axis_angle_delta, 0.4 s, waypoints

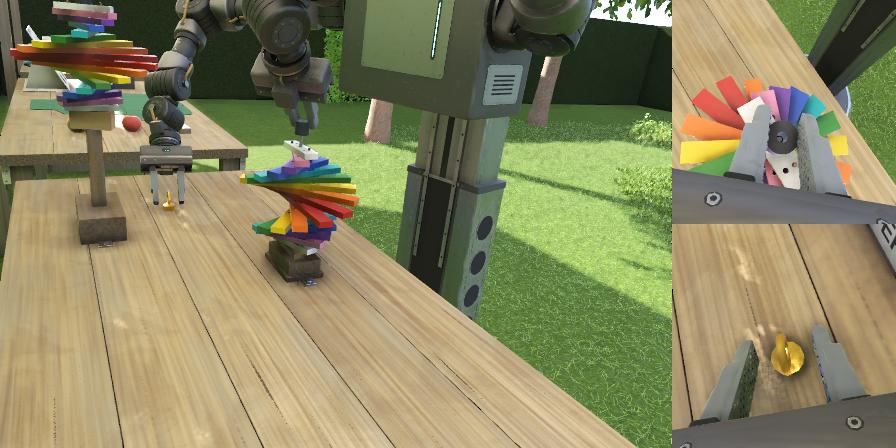R 458 -339 27, 26 62 -74, 92 -38 0, 42. L 394 36 268, -57 -36 -74, -53 85 0, 21. Base. Camera 952 721 427, -64 -68 -36, -74 66 9

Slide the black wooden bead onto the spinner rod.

right position: 0.0 0.0 -0.8; rotation: 0.00 -0.81 -0.59 0.1
left position: 0.1 0.0 -2.0; rotation: 0.23 -0.97 -0.05 0.1; gripper: 0.0
base: 0.0 0.0 0.0
